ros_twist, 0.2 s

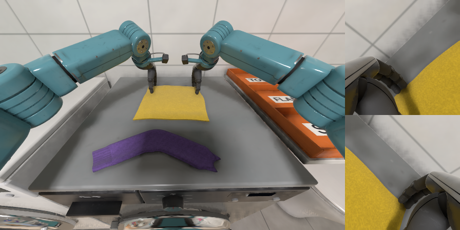R 764 -107 17, -1 0 -100, 100 0 -1, 57, tips 15 11 124, 21 83 125, 4 83 125. L 773 91 17, -1 0 -100, -100 -1 1, 57, tips 15 -11 124, 21 -82 125, 4 -83 125. Base. Head 0 40. Camera 281 0 260, 76 0 -64, 0 -100 0

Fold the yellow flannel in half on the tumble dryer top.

right_twist: {linear: {x: -0.001, y: 0.000, z: -0.008}, angular: {x: 0.00, y: 0.03, z: 0.00}}
right_gripper: {position: 0.058}
right_thumb: {thumb_x: 0.000, thumb_y: 0.000, thumb_z: 0.000}
right_index: {index_x: 0.000, index_y: 0.000, index_z: 0.000}
right_middle: {middle_x: 0.000, middle_y: 0.005, middle_z: 0.000}
left_twist: {linear: {x: -0.002, y: 0.000, z: -0.005}, angular: {x: 0.00, y: 0.00, z: 0.00}}
left_gripper: {position: 0.058}
left_thumb: {thumb_x: 0.000, thumb_y: 0.000, thumb_z: 0.000}
left_index: {index_x: -0.002, index_y: -0.006, index_z: 0.000}
left_middle: {middle_x: 0.000, middle_y: 0.000, middle_z: 0.000}
cmd_vel: {linear: {x: 0.000, y: 0.000}, angular: {z: 0.00}}
head: {pan: 0.00, tilt: 0.00}
